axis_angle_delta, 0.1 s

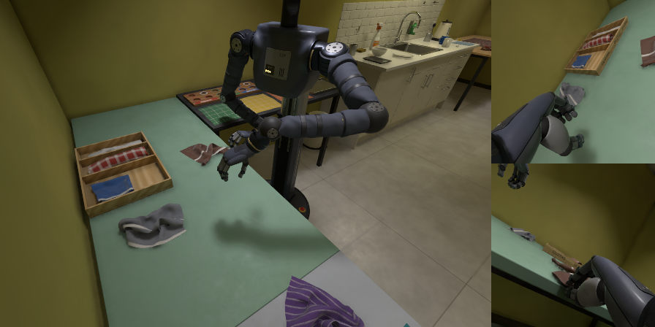R 253 -129 7, 70 -24 -67, 60 -31 74, 1, tips 17 41 125, 22 56 127, 4 57 127, -12 54 122, -28 75 110. L 571 137 182, 8 -3 -100, -66 75 -8, 34, tips 15 -22 124, 21 -71 125, 4 -71 125, -13 -72 122, -28 -73 109. Base. Camera 1059 566 732, -63 -48 -61, -62 78 2

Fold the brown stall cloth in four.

right position: -0.1 0.1 0.1; rotation: 0.29 0.91 0.29 0.2; gripper: 0.0; thumb: -0.2 0.5 0.0; index: -0.1 -0.8 -0.2; middle: 0.0 -0.2 -0.2; ring: 0.0 -0.5 0.0; little: 0.0 -0.3 0.0
left position: 0.0 0.0 0.0; gripper: 3.4; thumb: 0.0 0.0 0.0; index: 0.0 0.0 0.0; middle: 0.0 0.0 0.0; ring: 0.0 0.0 0.0; little: 0.0 0.0 0.0
base: 0.0 0.0 0.0
